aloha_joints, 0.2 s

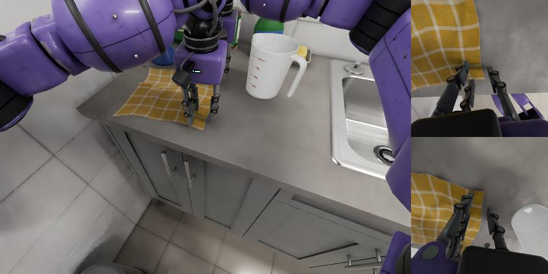R joints 108 72 -64 84 -88 96 -110, 672 -257 37, 0 0 -100, -54 -84 0, 38. L joints 117 28 -62 93 -93 102 -126, 519 -151 36, 0 0 -100, -56 -83 0, 39. Torso joints 345. Camera 197 -28 353, 59 -24 -78, -37 -93 0
[2.045, 0.496, -1.089, 1.615, -1.622, 1.780, -2.192, 0.30, 1.889, 1.258, -1.113, 1.461, -1.528, 1.671, -1.920, 0.30, 0.345]

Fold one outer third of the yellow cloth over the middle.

[2.065, 0.502, -1.129, 1.604, -1.609, 1.752, -2.198, 0.30, 1.883, 1.253, -1.113, 1.451, -1.534, 1.664, -2.024, 0.30, 0.345]
